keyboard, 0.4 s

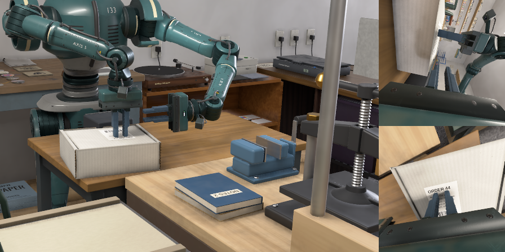R -174 469 1586, 1 100 1, -92 1 -39, 16. L -107 447 1697, -92 4 -38, -4 -100 -1, 15. Base. Camera 561, 1 27 96, 100 -4 0

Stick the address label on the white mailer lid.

R> a1 r9 w2 z28
